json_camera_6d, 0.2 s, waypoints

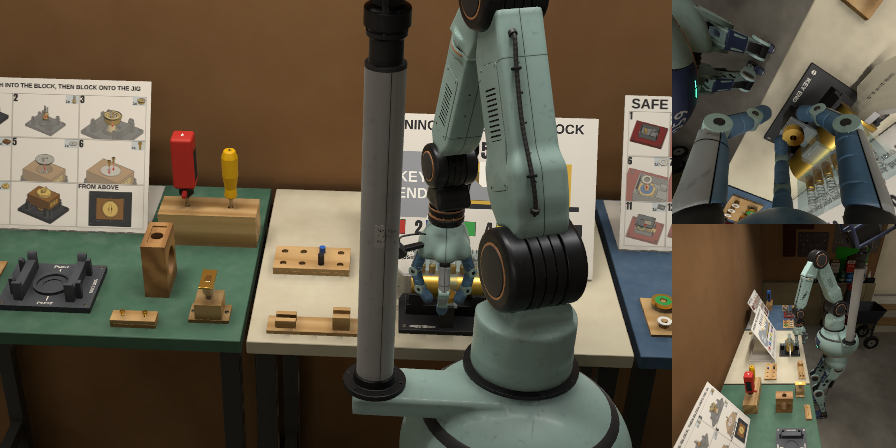R 180 128 1857, -1 90 44, 5 -44 89, 38, tips 0 -25 147, 21 12 146, -29 12 148. Base. Camera 1163, 1 -85 -53
{"arm": {"position": [0.180, 0.128, 1.857], "rotation": [-0.998, -0.032, 0.045, 0.055, -0.443, 0.895], "gripper": 0.038, "thumb": [0.000, -0.025, 0.147], "index": [0.021, 0.012, 0.146], "middle": [-0.029, 0.012, 0.148]}, "base": [0.000, 0.000, 0.000]}

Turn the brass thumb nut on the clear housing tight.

{"arm": {"position": [0.174, 0.130, 1.854], "rotation": [-0.998, -0.035, 0.042, 0.054, -0.443, 0.895], "gripper": 0.026, "thumb": [0.000, -0.025, 0.147], "index": [0.021, 0.012, 0.147], "middle": [-0.011, 0.008, 0.143]}, "base": [0.000, 0.000, 0.000]}
